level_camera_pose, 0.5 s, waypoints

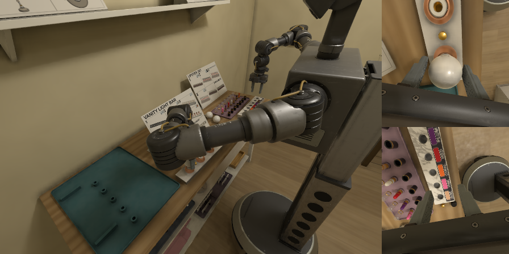R 430 541 1137, 0 100 0, 79 0 -61, 45. L -55 644 587, 0 100 0, 49 0 -87, 62. Base. Camera 722, -4 59 81, 100 7 0
R607635534500600500579500439045 L486661397500600500549500413062 B500500500

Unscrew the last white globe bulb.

L486661397500600500448500415062
